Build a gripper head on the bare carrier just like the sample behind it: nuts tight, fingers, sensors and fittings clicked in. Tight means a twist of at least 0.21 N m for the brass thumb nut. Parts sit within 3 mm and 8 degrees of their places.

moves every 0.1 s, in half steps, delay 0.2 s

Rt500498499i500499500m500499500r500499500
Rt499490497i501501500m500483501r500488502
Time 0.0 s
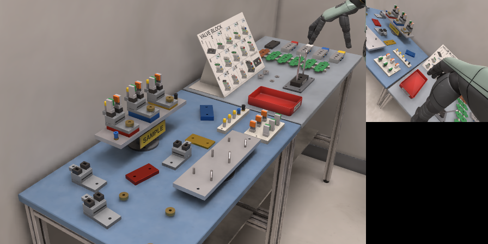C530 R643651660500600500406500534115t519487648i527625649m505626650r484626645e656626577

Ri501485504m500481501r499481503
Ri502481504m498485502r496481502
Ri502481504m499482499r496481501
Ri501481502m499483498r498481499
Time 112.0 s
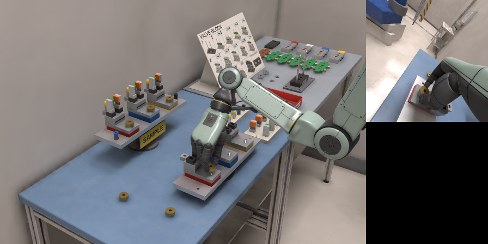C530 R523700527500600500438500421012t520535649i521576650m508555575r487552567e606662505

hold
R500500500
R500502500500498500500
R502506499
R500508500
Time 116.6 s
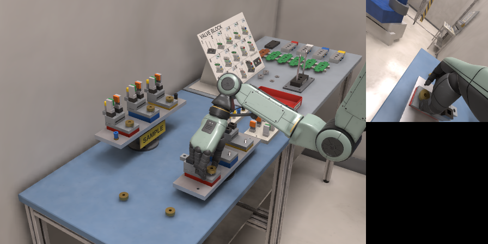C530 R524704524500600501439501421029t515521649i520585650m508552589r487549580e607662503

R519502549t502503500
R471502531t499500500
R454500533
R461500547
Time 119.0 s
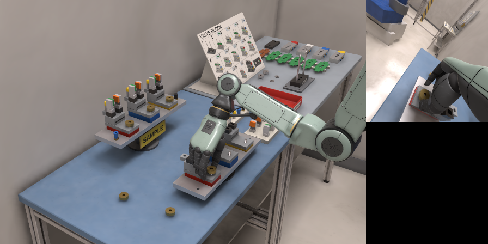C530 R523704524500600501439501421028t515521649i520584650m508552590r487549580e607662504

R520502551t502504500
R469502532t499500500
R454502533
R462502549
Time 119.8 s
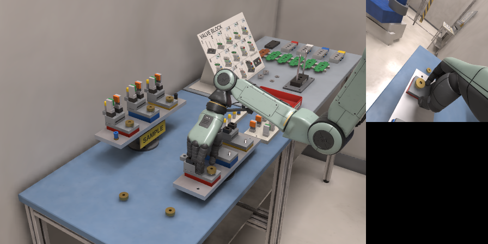C530 R519705532500600500439500421020t520528649i520583650m508552590r487549580e603660509

R545500470i500501500
R540502455t505502500
R544502486t507507499
R554500539t506510499
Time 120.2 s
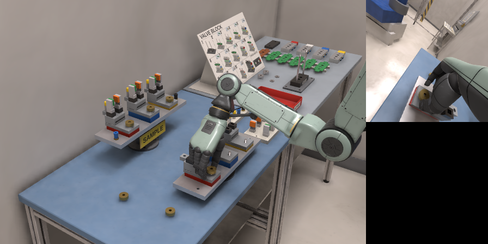C530 R523705524500600501439501421028t515521649i520583650m508552590r487549580e607662504

R541502549t502504499
R517502525t499500500
hold
hold
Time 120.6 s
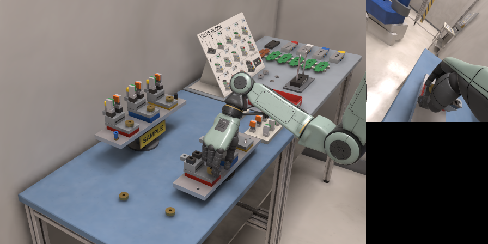C530 R532705528499600500439500421019t521530648i520584650m508552590r487549580e612664502

hold
Rt500499500
R488500502
R464500505
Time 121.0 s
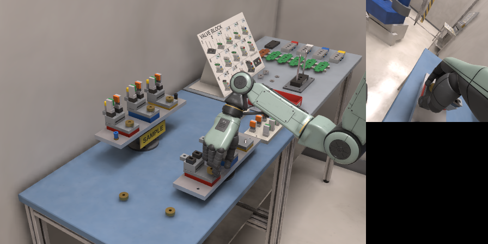C530 R533705528500600500439500421020t520529648i520584650m508552590r487549580e612664502

R450500517
R454500542
R459502537i498497500
R451502487i499495500
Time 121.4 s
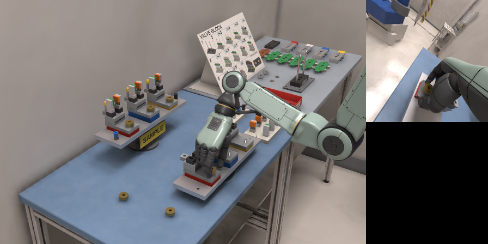C530 R526704530500600500439500420023t520528648i521589650m508552590r487549580e608662505

R462502448i499497500
R507502453
R542500469i499500500
R545500461i500501500
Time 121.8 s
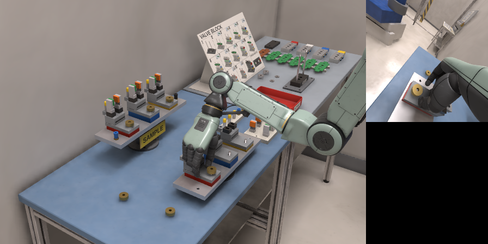C530 R518705527500600500439500421021t520528648i520584650m508552590r487549580e602660507

R542500467
R549500515t507509500
R539502549t503506500
R493502539t500501500
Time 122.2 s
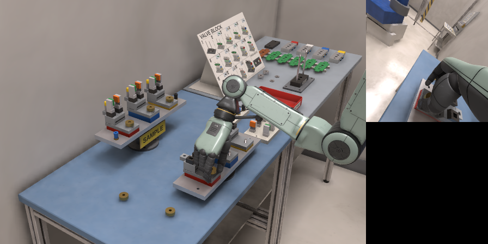C530 R527705522500600501439500421023t519526649i520585650m508552590r487549580e610663501

R458500528
R457502543i499500500
R460502536
R451502485i499494499
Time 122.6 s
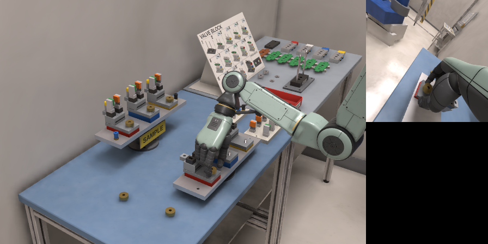C530 R526704530500600500439500421023t520528649i520589651m508552590r487549580e608662505

R459502447i499496499
R506502456
R542500472i500501500
R545500461
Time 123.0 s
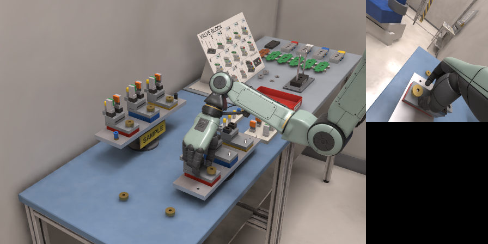C530 R518705527500600500439500421021t519528649i520583650m508552590r487549580e602660507

R541500465t507504500
R549502513t507509500
R538502550
R493500542t500501500
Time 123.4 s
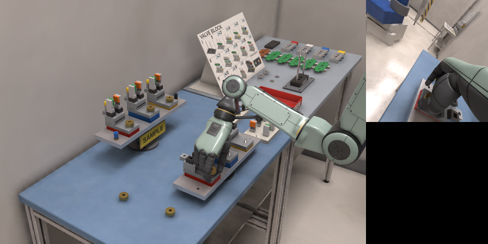C530 R527705522500600501439500421023t519526649i520584650m508552590r487549580e610663501

R459500530
R457500543
R460502536t499499500i499496500
R451502485i499494500
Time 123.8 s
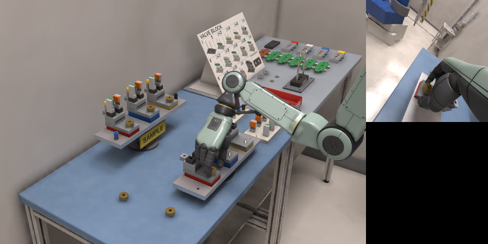C530 R526705530500600500439500421023t520529649i520589650m508552590r487549580e608662505

R461502446i499496500
R504502455
R539500471i500500499
R545500461i500501500
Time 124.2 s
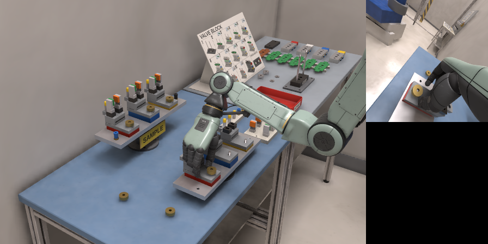C530 R518705527500600500439500421021t519528649i520583650m508552590r487549580e602661507

R542500467t507504500
R549502513t508509499
R539502549
R493500542t500501500
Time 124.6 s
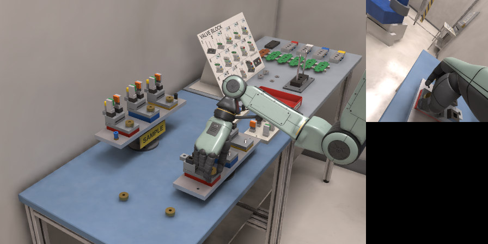C530 R527705522500600501439500421023t519526649i520584650m508552590r487549580e610663501

R457500529
R455502544
R460502536
R451502485t499500500i499494499
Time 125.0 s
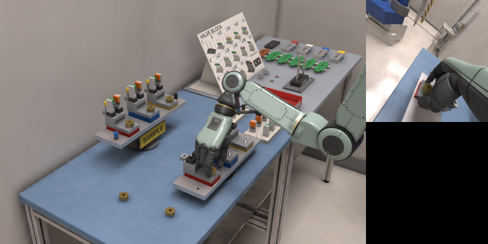C530 R526704530500600500439500421023t520528649i520588651m508552590r487549580e608662505

R459502447i499496499
R506502454
R541500470i500501500
R543500462
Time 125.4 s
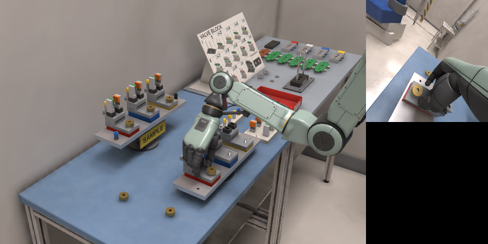C530 R518705527500600500439500421020t519528649i520583650m508552590r487549580e602660507

R541500465t508503500
R549502513t508509500
R548502549
R528500537t500501500
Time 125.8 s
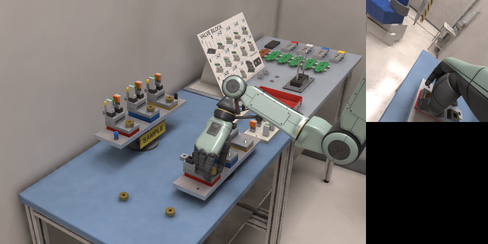C530 R527705522500600501439500421023t519526649i520584650m508552590r487549580e610663501

Rt499499500
R500500504t498499500
hold
R488500499
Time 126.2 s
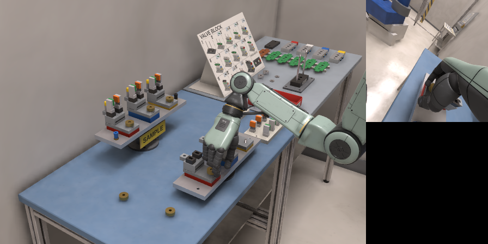C530 R533705529500600500439500421021t521528649i520584650m508552590r487549580e612664502

R465500502
R450500517
R454500542
R459502537i498497500
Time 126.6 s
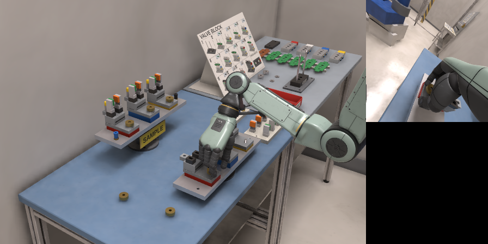C530 R529705528500600500439500420021t519528649i521584650m508552590r487549580e610663503

R452502486i499495499
R462502448i499497500
R506502454i499500500
R541500470i499500500
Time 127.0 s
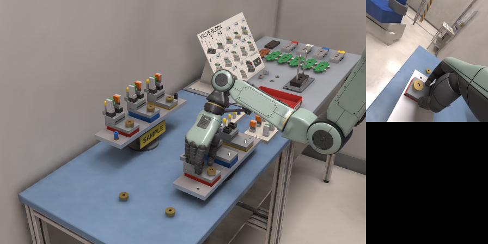C530 R518705530500600500439500421021t519528649i520583650m508552590r487549580e602660508

R545500461i500501500
R542502467t508504500
R550502514t509509499
R541502549t506508499
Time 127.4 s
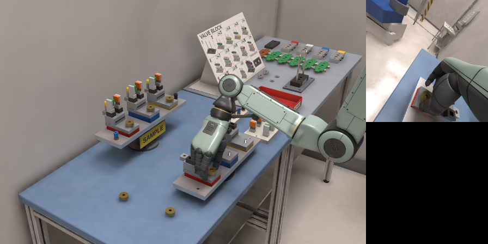C530 R525705523500600501439501421029t514520649i520584650m508552590r487549580e608663503

R493500539t500502500
R457500529t499499500
R457502543t498499500
R459502537t499499500i498496499
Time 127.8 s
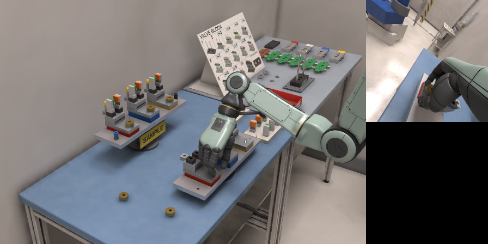C530 R528705528500600500439500421021t521529649i521586650m508552590r487549580e610663503

R451502485
R461502446i500496499
R506500456
R542500472i500501500
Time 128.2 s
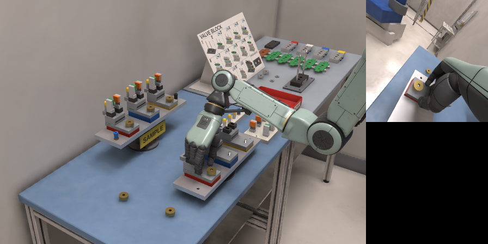C530 R518705530500600500439500421021t520528649i520583650m508552590r487549580e602660508

R543502462
R539502466t506505500
R551500512t509510500
R541502549t505508499
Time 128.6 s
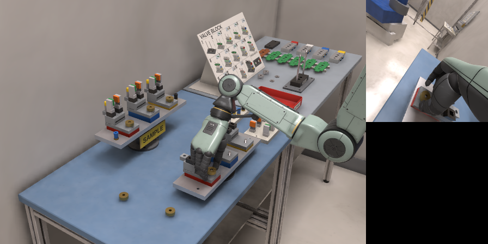C530 R524705523500600501439500421029t515520649i520584650m508552590r487549580e608663503

R494500541t501501500
R458500531t498499500
R455500544
R460500536
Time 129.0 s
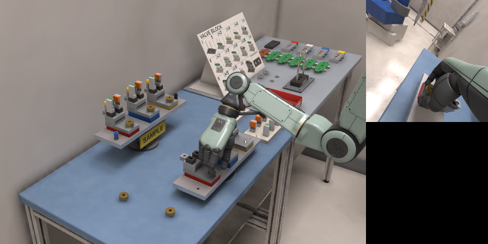C530 R528705528500600500439500421020t521530649i521586650m508552590r487549580e610663503

R451502485i499494500
R461502446i500496500
R506500456i499499501
R541500470i499500500
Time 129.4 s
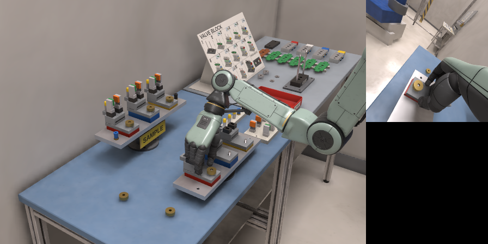C530 R518705530500600500439500421020t519528649i520583650m508552590r487549580e602660508

R542502460i500501500
R541500465t506505500
R551500512t510510500i500501500
R541502549t505508499
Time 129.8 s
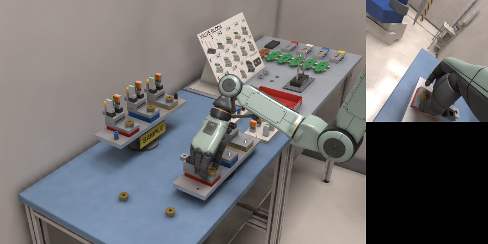C530 R524705523500600501439500421029t515519649i520583650m508552590r487549580e608663503

R493502542t501501500
R460500519t499499500
R461500502t498498500
R476502492
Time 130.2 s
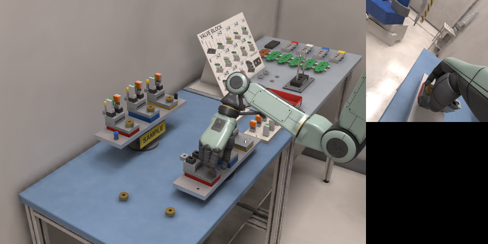C530 R528705528500600500439499421020t521529649i521584650m508552590r487549580e610663503

Ri499500500
hold
hold
R500500500
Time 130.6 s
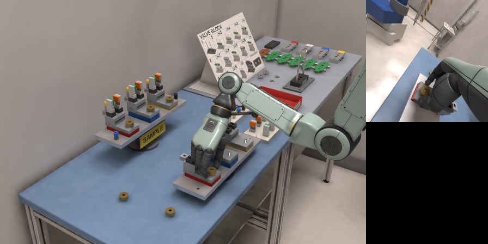C530 R524705528500600500439500421021t520528649i520584650m508552590r487549580e607662505

hold
hold
Rt500502500i501497500
Rt500505500i501494500
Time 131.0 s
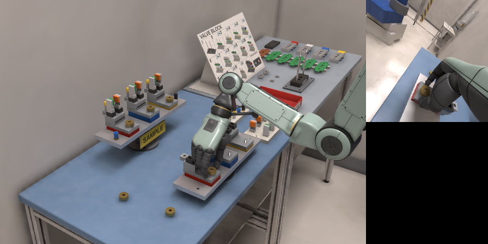C530 R524705528500600500439500421021t520528649i520584650m508552590r487549580e607662505

Rt500509500i501490500
Rt500511500i500499500
Rt500504499i501493498m500500499
Rt500504498i501492497m500500498r500500498
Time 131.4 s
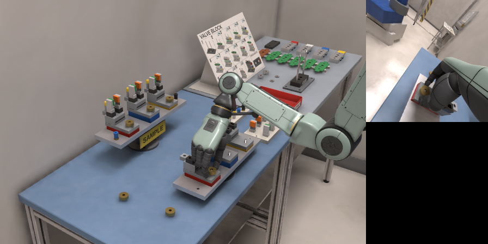C530 R524705527500600500439500421016t520532649i520582651m508552590r487549580e607662504

Rm500500497
Rt500506499i501493499m500500497r500500497
Rt500507499i501493499
Rt500509498i501493499m500500498r500500498
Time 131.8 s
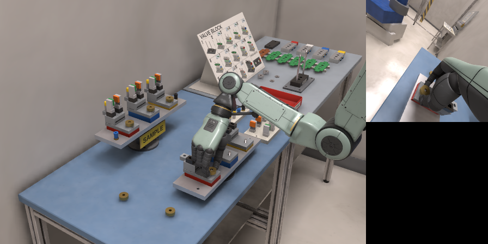C530 R524705528500600500439500421013t520533648i521578649m508552588r487549578e607662505

Rt501510497i501492498
Rt501507499i501494499
Rt500502500i500498500m500500501
Rt500499500i500501500r500500501
Rt500499500
Rt500499500i500501500
Rt500499500i500502500
Rt500496500i500504500
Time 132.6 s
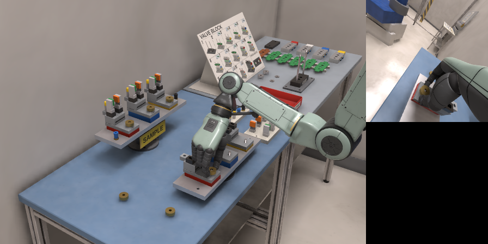C530 R524705528500600500439500421015t520532649i521578650m508552586r487549577e607662505

Ri499505500
Ri499505500
Ri499504500
Ri499503500
hold
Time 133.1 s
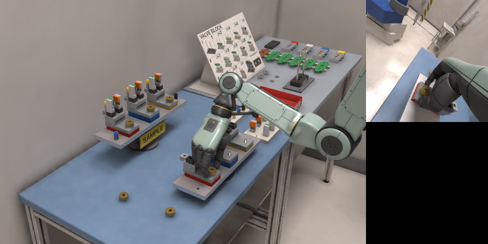C530 R524705528500600500439500421020t520528649i520582649m508552586r487549577e607662505

Rm500500501r500500501
Ri500500501m500500502r500500502
Rr500500502
Rm499500502r500500502
R500498500i500499500
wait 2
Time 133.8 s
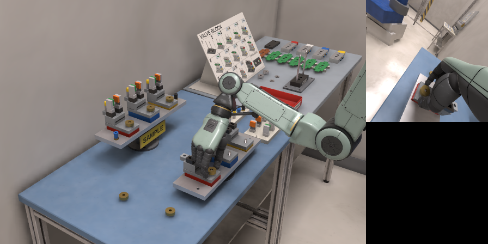C530 R524705528500600500439500421022t520528649i520585650m508552589r487549579e607662504

Ri500498500
Rt499504500i500495500
Rt500507500i501492500
Rt500510500
R500500500t500501500i500496499
R500500500t500505498i501491497m500500499r500500499
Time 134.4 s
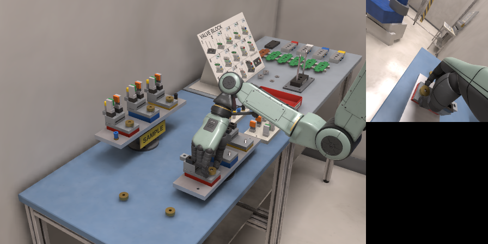C530 R524705527500600500439500421017t519531649i520582651m508552589r487549579e607662505

Rm500500498r500500498
Rt500508498i501491498m500500497r500500497
Rt500509499i501491499
Rt500510498i501491498m500500498r500500498
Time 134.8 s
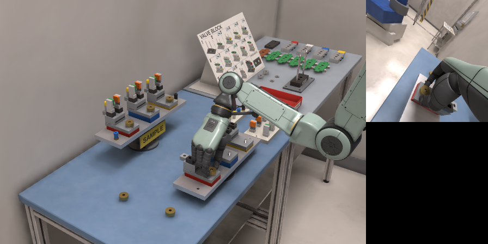C530 R524705528500600500439500421013t520533648i521577649m508552588r487549579e607662505

Rt501511498i502490498
Rt501512497i502489497m500500498r500500498
Rt501513497i502488497
hold
Rt500506499i500494499
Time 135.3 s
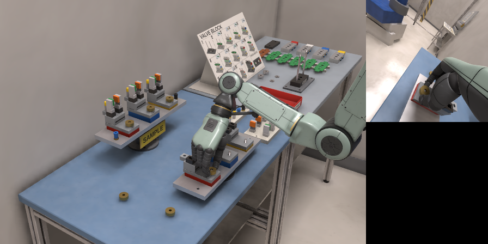C530 R524704528500600500439500421012t520533649i521576650m508552585r487549575e607662505

Rt500499500i500501500m500500501r500500501
hold
Rt500499500i500501500
Rt500499500i500501500
Rt500499500i500502500
Rt500495500i499506500
Ri499506500m500500502r500500502
Rt500497500m500500503r500500503
Rt500501500r500500503
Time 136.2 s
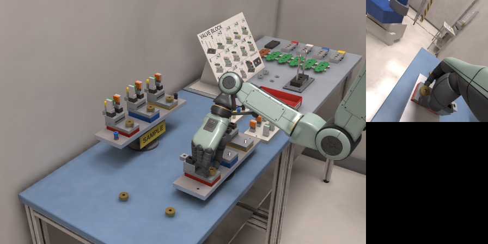C530 R524704527500600500439500421017t520530649i521580650m508552585r487549575e607662505

Rt500501500m500500503r500500502
hold
Rr500500501
hold
hold
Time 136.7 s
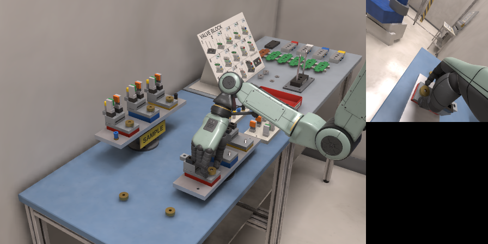C530 R524704527500600500439500421022t520528649i520585650m508552589r487549579e607662505

R500498500
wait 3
Rt500504500i500495500
Rt500508500i501492500
Rt500511500i501489500
Rt500505500i501494500
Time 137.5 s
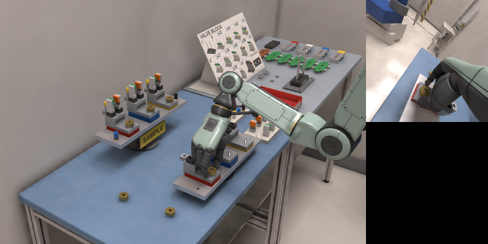C530 R524704527500600500439500421021t520528649i520584650m508552589r487549579e607662505

Rt500502499i500498499
Rt501517495i502483495m500500498r500500498
Rt503532488i505469487m500500496r500500496
Rt505543481i508459480
Rm500500496r500500496
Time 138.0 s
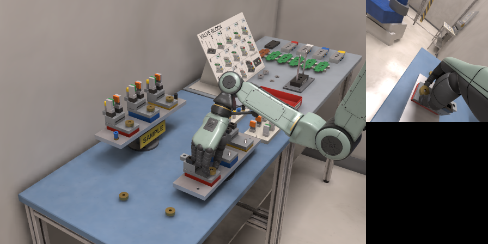C530 R524704528500600500439500421012t520533649i521577650m508552589r487549579e607662505

Rt504543481i508460480m500500496r500500497
Rm500500496r500500497
Rm500500496r500501497
hold
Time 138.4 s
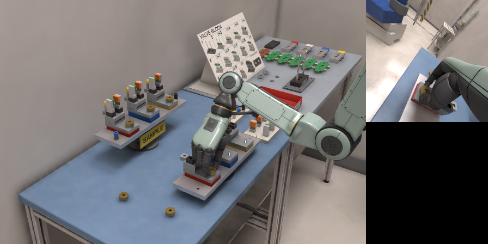C530 R524704528500600500439500421010t520535648i521575650m508552584r487549574e607662505

R500498500500506500500t505541482i508461481m500500496r500501497
R500498500500520500500
R500498500500528500500t505540483m500500497r500501497
R500498500500530500500i508462482m500501498
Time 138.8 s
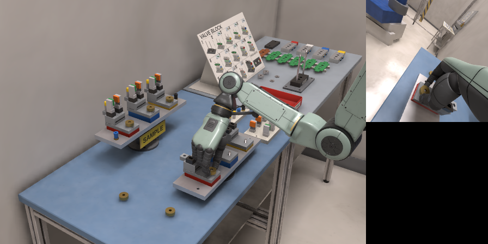C530 R524704528500600500437500422010t519535648i521575650m508552580r487550571e607662504

R498498501500532500500
R498498501501532502500t509538484i507463483m500501499r500501499
R498498501501532502500i507464483m500501499
R499498503500532500500t511537485i507465484
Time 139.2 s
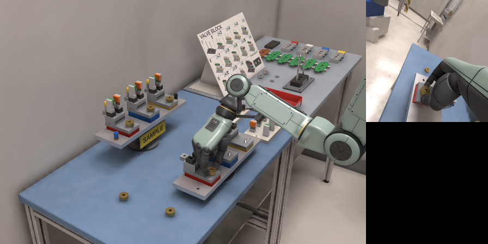C530 R524704527501600500421500438009t515536648i521575650m508553577r487551568e613664500

R498498501500532500500i506466485
R500498500503532501500t512536486
R501498502503532501500
R501498502500532500500t513536486i506467486
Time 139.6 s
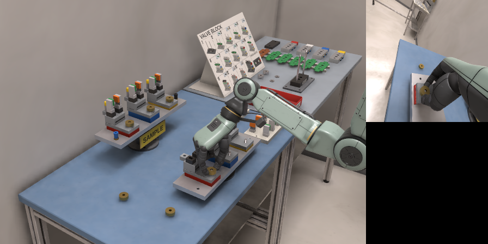C530 R524704527500600499409500459010t514535648i521574650m508554576r487552567e618665496

R501498502500532500500
R501498502500532500500
R500498500500532500500t513535486i504468486
R502498499503532501500t514534487i504469486
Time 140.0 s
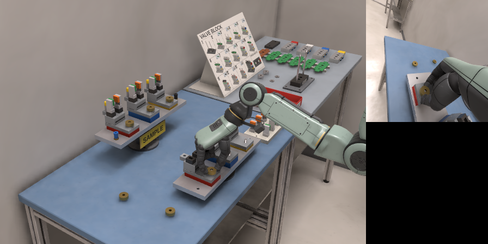C530 R524704528500600500402500482010t514536648i523574650m508554576r487552567e623666492

R502498499503524501500t515534487
R500498500502512499500t516534487i503470487
R501498502
R501498502500502500500
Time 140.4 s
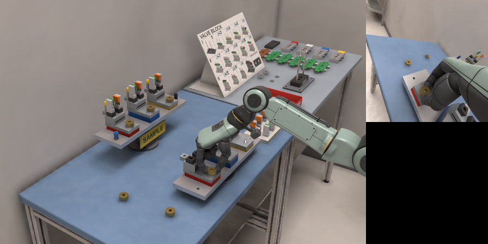C530 R524704528499600500400499503010t513535648i521574650m508554576r487552567e627666489

Rt517535487
R502498499500494500500t509518495i502484495
R502498499500480500500t499500500i499500500
R500498500500472500500
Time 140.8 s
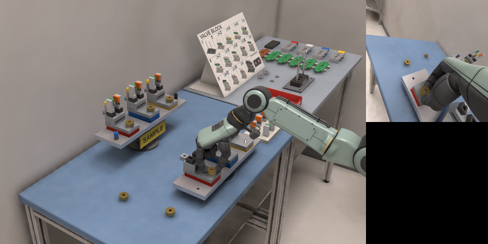C530 R524704528500600500400500504010t514535648i521574650m508554576r487552567e627666489

R500500500499470498500t499499500i500500499
R500498500499474498500i500500499
R500498500500482500500t500500499i500500499
R500498500500490500500t500496499i500504500m500500501r500500501
